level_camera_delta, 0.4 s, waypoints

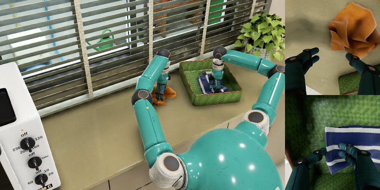R 398 1005 1317, 1 100 -1, -15 1 99, 29, tips 0 -24 146, 12 22 146, -12 22 146. L 94 970 1237, 0 100 1, 30 -1 95, 69, tips 0 44 145, 12 -43 147, -12 -43 147. Base. Camera 1055, -1 62 78, 100 1 0

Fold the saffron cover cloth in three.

R499488499501500501501t500500500i500501500m500501500 L500500500500500500501t500500500m500500500
